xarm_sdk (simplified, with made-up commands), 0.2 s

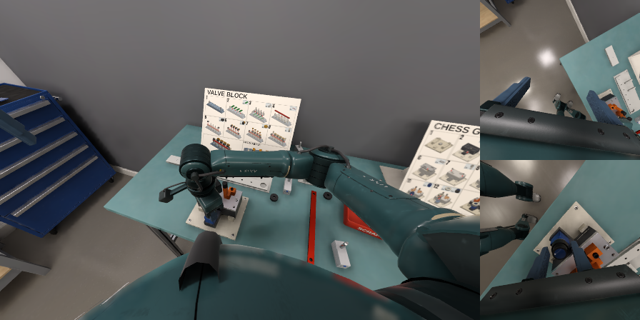R 356 36 948, 0 0 -100, 89 45 0, 42. L 403 400 1209, 24 8 -97, 34 -94 0, 110. Base. Head -10 45. Camera 109 -14 1396, 70 -12 -71, -17 -98 0
right.set_servo_cartesian([355.8, 36.4, 947.8, 179.8, -0.1, 116.6])
right.set_gripper_position(324)
left.set_servo_cartesian([403.2, 400.3, 1209.5, 179.8, -14.9, 19.9])
left.set_gripper_position(850)
base.move(0.0, 0.0, 0.0)
head.move(-10.1, 45.0)

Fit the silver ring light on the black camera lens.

right.set_servo_cartesian([355.8, 36.4, 970.3, 179.8, -0.1, 116.5])
left.set_servo_cartesian([403.3, 400.1, 1209.5, 179.8, -14.9, 19.9])
base.move(0.1, 0.0, 0.0)
